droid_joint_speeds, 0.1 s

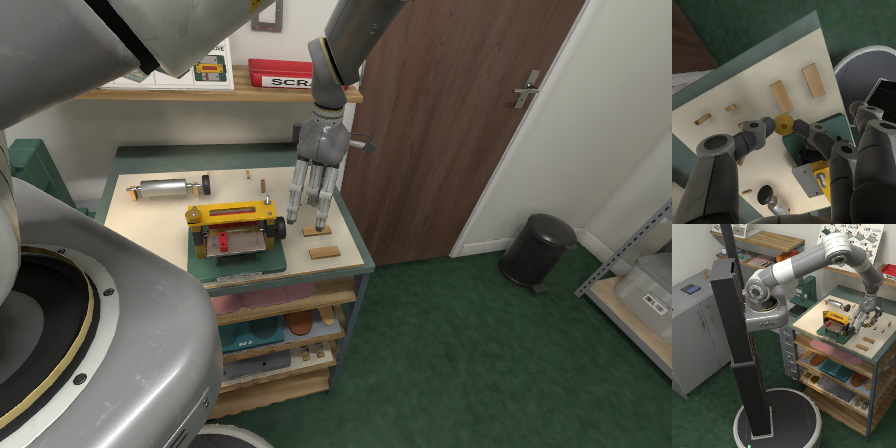R joints 26 58 42 101 -68 52 -163, 605 62 932, -1 0 -100, -97 -25 1, 22, tips 0 -24 175, 30 95 176, 0 22 177, -30 95 176. Torso joints 909. Base. Camera 65 -191 1374, 70 26 -66, 45 -88 13

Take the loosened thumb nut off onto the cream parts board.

[-0.13, 0.40, -0.25, -0.26, -0.14, -0.24, 0.10, 0.95, 0.000, 0.000, 0.000, 0.000, 0.000, 0.000, 0.000, 0.000, 0.000, 0.000, 0.000, 0.000, 0.000, 0.000, 0.000, 0.00]
